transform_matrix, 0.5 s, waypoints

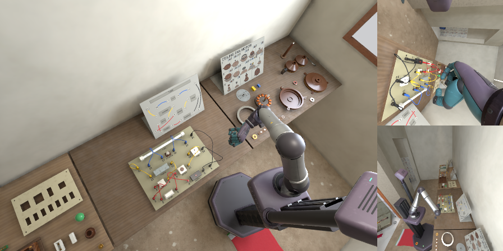R 395 210 259, 32 71 -62, -91 41 0, 15, tips 17 26 106, 17 68 107, 7 44 74, -10 40 66, -21 39 59. Base. Camera 116 640 1323, 35 -21 -91, -32 -94 9
matrix: -0.256 -0.911 0.324 0.395 -0.569 0.413 0.711 0.210 -0.782 -0.002 -0.624 0.259; gripper: 0.015; thumb: 0.017 0.026 0.106; index: 0.017 0.068 0.107; middle: 0.007 0.044 0.074; ring: -0.010 0.040 0.066; little: -0.021 0.039 0.059
base: 0.000 0.000 0.000

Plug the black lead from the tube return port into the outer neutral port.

matrix: -0.260 -0.928 0.265 0.434 -0.652 0.371 0.661 0.189 -0.712 -0.001 -0.702 0.303; little: -0.021 0.039 0.060
